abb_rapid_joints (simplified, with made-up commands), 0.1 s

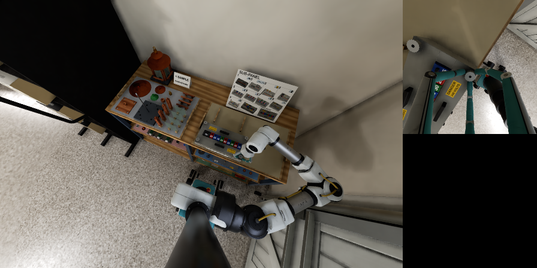R joints 82 56 -75 127 -93 98 72, 366 -161 87, 0 0 -100, -100 3 0, 28, tips 0 -20 200, 18 10 200, -17 10 200. Torso joints 308. Base. Camera 89 12 988, 35 14 -93, 36 -93 -1
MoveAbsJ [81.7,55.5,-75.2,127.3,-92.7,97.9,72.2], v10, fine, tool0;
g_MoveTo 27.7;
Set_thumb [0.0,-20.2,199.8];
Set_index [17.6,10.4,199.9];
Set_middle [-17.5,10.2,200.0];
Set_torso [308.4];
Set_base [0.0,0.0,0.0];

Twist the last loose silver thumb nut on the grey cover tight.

g_MoveTo 7.7;
Set_thumb [0.0,-8.3,195.7];
Set_index [3.4,2.1,193.9];
Set_middle [-3.2,1.8,194.0];
Set_base [0.0,0.1,0.0];
